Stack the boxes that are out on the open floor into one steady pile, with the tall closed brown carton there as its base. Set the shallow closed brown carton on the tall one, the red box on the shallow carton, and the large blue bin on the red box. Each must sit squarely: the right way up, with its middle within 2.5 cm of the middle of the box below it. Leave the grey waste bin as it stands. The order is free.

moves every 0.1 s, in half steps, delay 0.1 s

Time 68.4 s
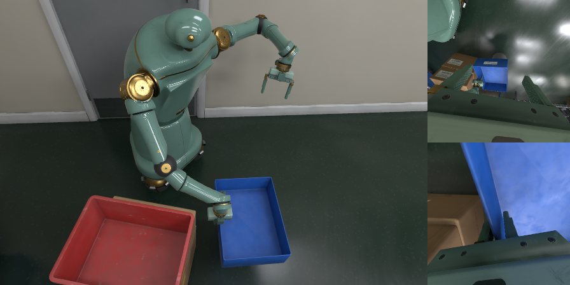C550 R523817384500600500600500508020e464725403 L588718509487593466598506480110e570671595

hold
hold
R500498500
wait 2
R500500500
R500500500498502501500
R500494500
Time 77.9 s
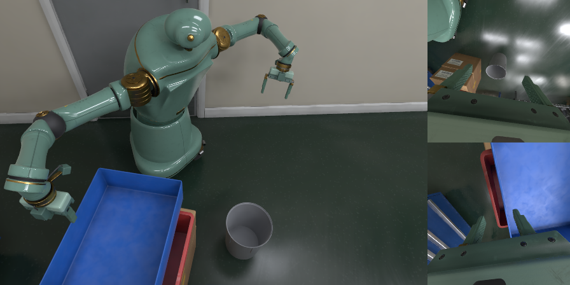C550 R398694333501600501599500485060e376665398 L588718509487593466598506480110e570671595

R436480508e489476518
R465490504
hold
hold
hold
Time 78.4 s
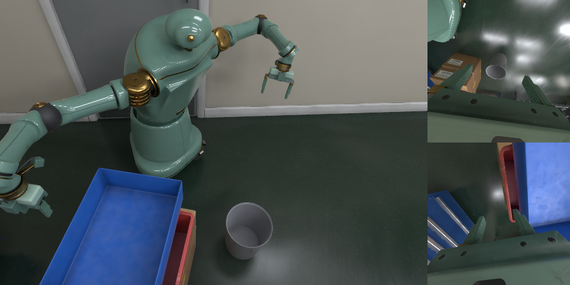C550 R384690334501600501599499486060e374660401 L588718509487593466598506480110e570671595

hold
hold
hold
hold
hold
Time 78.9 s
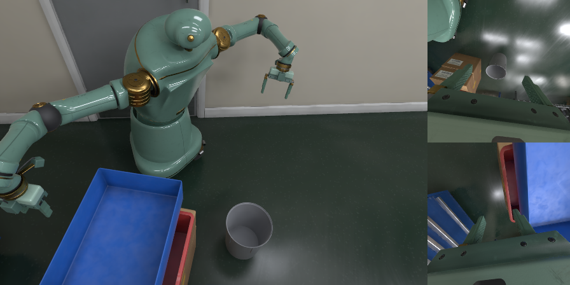C550 R384690334500600501599500485060e374660401 L588718509487593466598506480110e570671595

hold
hold
hold
hold
hold
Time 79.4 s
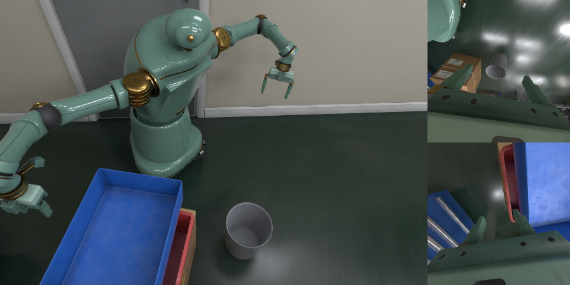C550 R384690334500600501599500485060e374660401 L588718509487593466598506480110e570671595

done
